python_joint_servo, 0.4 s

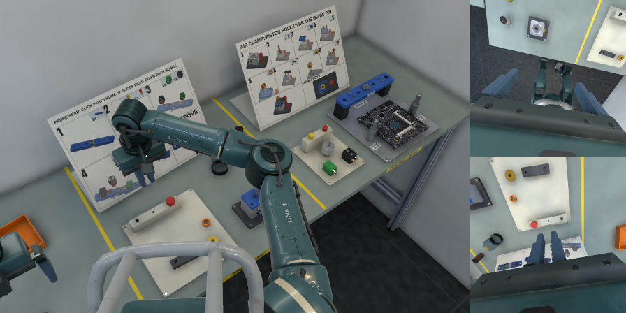R joints 97 30 -85 72 -87 100 41, 558 -180 1057, -1 0 -100, -3 100 0, 13. L joints 125 39 -87 108 -56 104 -106, 354 138 1202, 0 0 -100, 0 -100 0, 110. Torso joints 405. Base. Camera -74 -2 1860, 54 -37 -76, -57 -82 0
right.servo_j([1.687, 0.517, -1.485, 1.248, -1.513, 1.742, 0.707])
right.gripper.move(0.013)
left.servo_j([2.183, 0.684, -1.527, 1.882, -0.974, 1.816, -1.856])
left.gripper.move(0.110)
torso.move(0.405)
base.move(0.000, 0.000, 0.000)

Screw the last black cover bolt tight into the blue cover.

right.servo_j([1.550, 0.391, -1.533, 1.155, -1.596, 1.590, 0.190])
